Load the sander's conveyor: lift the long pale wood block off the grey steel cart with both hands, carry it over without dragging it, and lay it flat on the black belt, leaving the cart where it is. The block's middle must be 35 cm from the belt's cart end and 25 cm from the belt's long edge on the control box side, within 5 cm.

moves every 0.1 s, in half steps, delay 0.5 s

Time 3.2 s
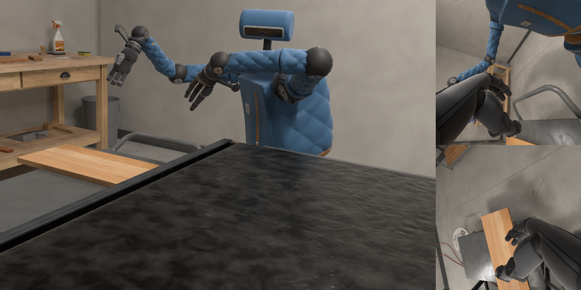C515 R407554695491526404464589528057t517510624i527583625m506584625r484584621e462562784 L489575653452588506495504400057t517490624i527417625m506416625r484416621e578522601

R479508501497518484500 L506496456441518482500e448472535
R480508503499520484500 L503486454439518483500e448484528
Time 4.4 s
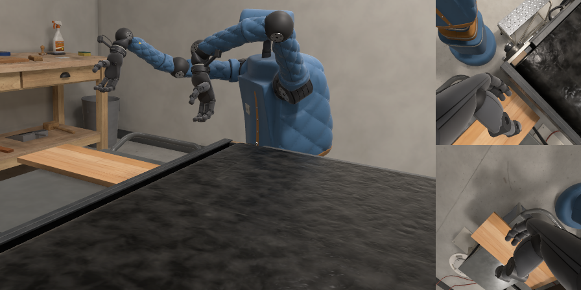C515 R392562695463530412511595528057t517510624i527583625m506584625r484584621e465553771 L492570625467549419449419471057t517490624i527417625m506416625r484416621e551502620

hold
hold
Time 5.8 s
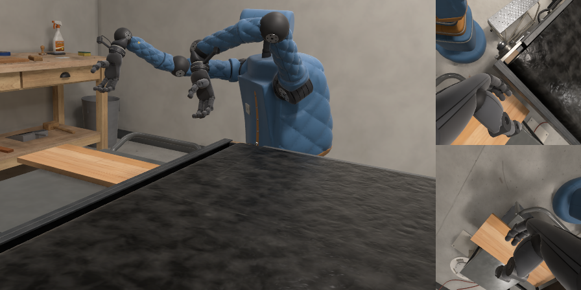C515 R391562695461531413515595528057t517510624i527583625m506584625r484584621e465552771 L491567625467543416449417477057t517490624i527417625m506416625r484416621e550503620

R503546501e479548513 L503546501e484534501
R503536501499498498500e482544508 L503536501e487534500
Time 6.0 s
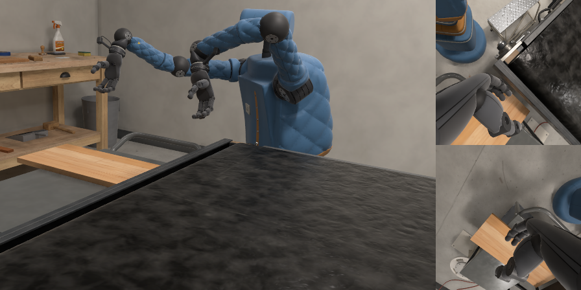C515 R391564695461531413515595527057t517510624i527583625m506584625r484584621e464554771 L491569625467544416448417478057t517490624i527417625m506416625r484416621e549502622

R503534503e479544507 L501536502e487536500
R503540503e480550509 L501538502e485538499
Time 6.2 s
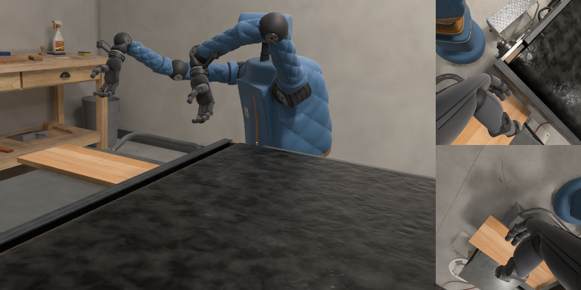C515 R390569695461531414515595528057t517510624i527583625m506584625r484584621e462559774 L490574624466544416448418478057t517490624i527417625m506416625r484416621e549504623

R501540502e480548509 L503538501e485536499
R503534501e481544506 L503534501e489534498
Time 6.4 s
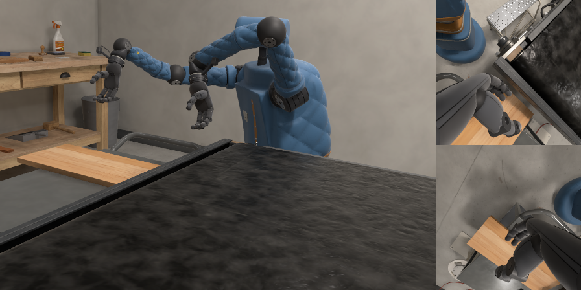C515 R390575695461531414515595528057t517510624i527583625m506584625r484584621e459565776 L490580624467544416448418478057t517490624i527417625m506416625r484416621e547508623

R503532503e481544506 L503534501e487534500
R503536501500500500500e481544506 L503536501e487534500
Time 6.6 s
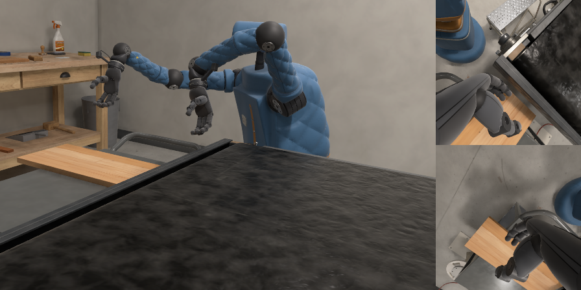C515 R391579695462532413516595528057t517510624i527583625m506584625r484584621e457570777 L490584624466544417448418478057t517490624i527417625m506416625r484416621e547512623

R503536501e481544506 L503534501e487534500
R503532501e481544506 L503532501e487534498
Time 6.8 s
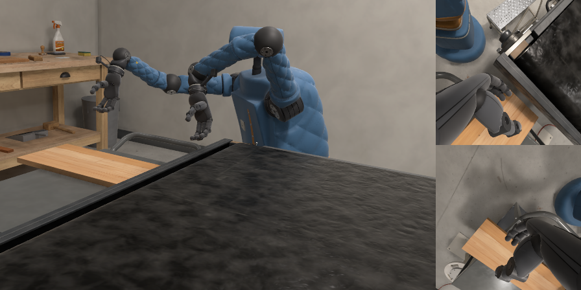C515 R390584695462532413515595528057t517510624i527583625m506584625r484584621e455576779 L490589624467544416448418478057t517490624i527417625m506416625r484416621e546515622

R503532503e481542506 L503534501e487534498
R503532503e481542506 L503534501e487534500
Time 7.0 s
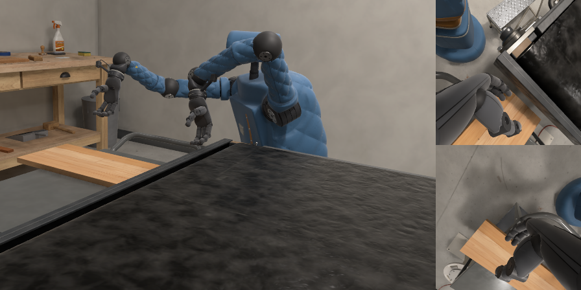C515 R390588695462532413515595528057t517510624i527583625m506584625r484584621e452581780 L490593624466544416448418478057t517490624i527417625m506416625r484416621e545519622

R504530501e481542506 L503530503e489534499
R505526502e481540506 L505528502e491534499
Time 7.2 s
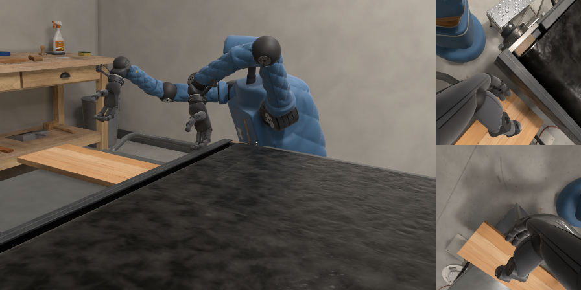C515 R390593695461532413516595528057t517510624i527583625m506584625r484584621e450586782 L490597624466544416448418478057t517490624i527417625m506416625r484416621e545522622

R505518502501500502500e480534505 L505522502e496532499
R507504502499500503500e486518503 Le498522501
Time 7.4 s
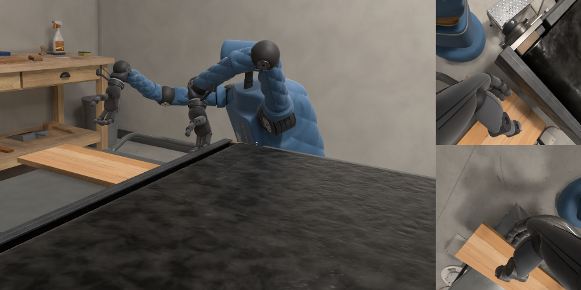C515 R390597696461532413516595528057t517510624i527583625m506584625r484584621e448590783 L490602624466544417448418478057t517490624i527417625m506416625r484416621e544526622

R505496502e494502502 L504498501
Re501498497 L504496501499498503500
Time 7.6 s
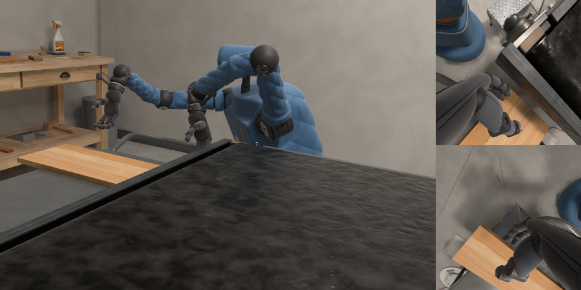C515 R391601695461532413516595528057t517510624i527583625m506584625r484584621e446595784 L491605625466544416448418478057t517490624i527417625m506416625r484416621e544529621

hold
R500504500
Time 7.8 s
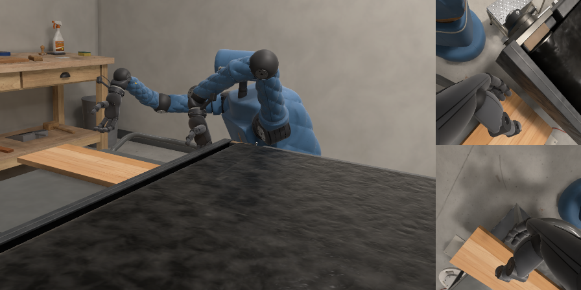C515 R391603696461532413515595528057t517510624i527583625m506584625r484584621e444599785 L491608625466544416448418478057t517490624i527417625m506416625r484416621e545533621

hold
R493504498 L503498503
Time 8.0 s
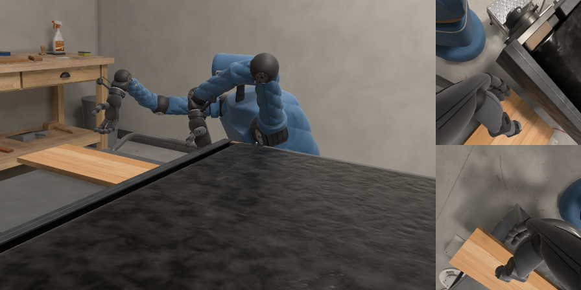C515 R391603696461531413515595527057t517510624i527583625m506584625r484584621e443599786 L491608625466543416448417478057t517490624i527417625m506416625r484416621e546534621

R475512496497500503500 L506502504e489510491
R457524491491500505500 L508508504500498500500e485516486
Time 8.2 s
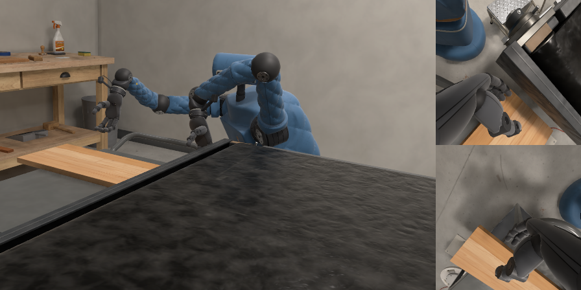C515 R392602696461531413514595527057t517510624i527583625m506584625r484584621e443599786 L491608625467543416449417478057t517490624i527417625m506416625r484416621e545533621

R441534488487500506500 L510514503498498501500e481516488
R439540489484500510500 L512518504496498501500e476518487
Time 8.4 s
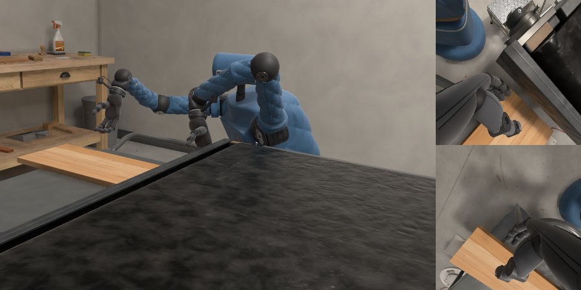C515 R391603696461531413515595527057t517510624i527583625m506584625r484584621e443599786 L491609625467543416449417478057t517490624i527417625m506416625r484416621e545533621

R446548491479500512500 L513526506496496501500e467524484
R461552497475500513500 L511534507494498502500e458530483
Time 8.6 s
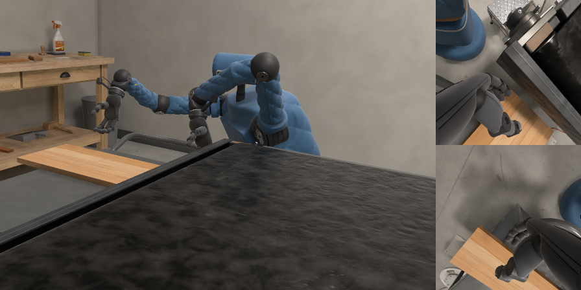C515 R389604695461530413514596526057t517510624i527583625m506584625r484584621e443599785 L492609625467543416449417478057t517490624i527417625m506416625r484416621e545534621

R484550503474500515500 L506540506493500504500e452534485
R503544508474500515500 L503540503491500505500e451534487
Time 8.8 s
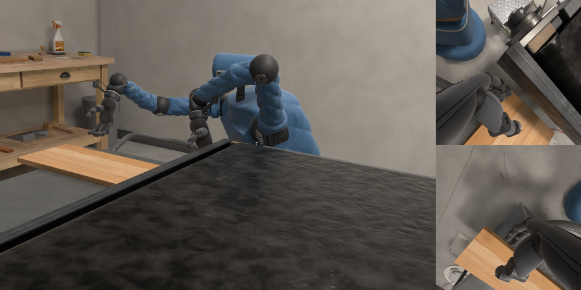C515 R382608693460525412512597522057t517510624i527583625m506584625r484584621e443602783 L493611625467542415449417478057t517490624i527417625m506416625r484416621e544535619

R510538505473500514500 L499538498489500506500e450538490
R508534497473500513500 L496532493487500506500e452540489
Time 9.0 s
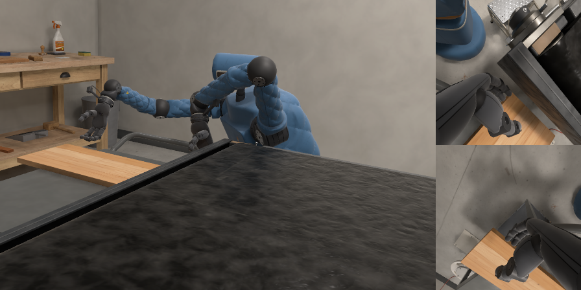C515 R376613692460516410508599515057t517510624i527583625m506584625r484584621e444606783 L494613626468541414450416479057t517490624i527417625m506416625r484416621e541538618

R498530488473500513500 L495526487484500510500e456540490
R490524478473500514500 L493520479480500511500e462540488
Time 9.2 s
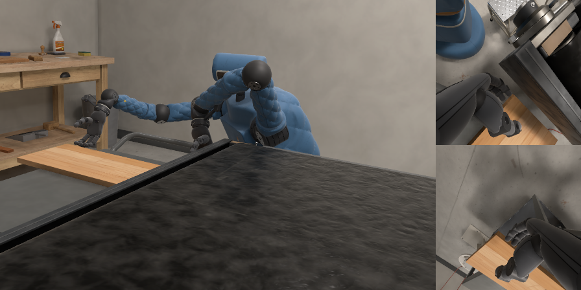C515 R373619692459505409502600505057t517510624i527583625m506584625r484584621e445613786 L494618626468538413451415481057t517490624i527417625m506416625r484416621e537541616

R486522467475500515500 L487518468479500512500e467546484
R483516462477500512500 L484514465479500512500e475540483
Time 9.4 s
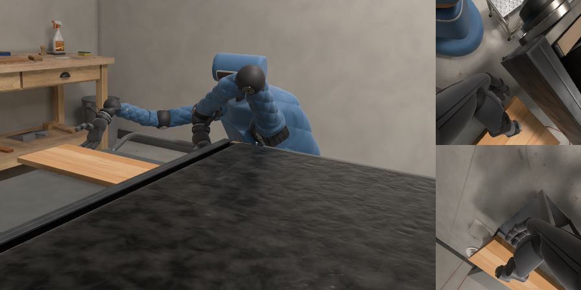C515 R374623692459494409497600495057t517510624i527583625m506584625r484584621e447621790 L494622626467533412453413484057t517490624i527417625m506416625r484416621e532545615

R483506462479500512500 L486508467480500511500
R486502467484502510500 L491504474482500508500
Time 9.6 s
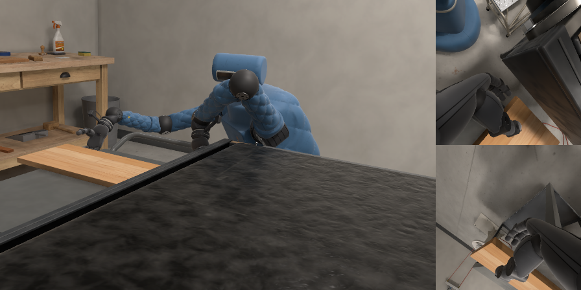C515 R374626691460482410492598484057t517510624i527583625m506584625r484584621e449627791 L493625624466527410456411490057t517490624i527417625m506416625r484416621e528549613

R492498475489502506500 L494500483486502507500e482520502
R495496485492500503500 L497498492489502506500e486520496
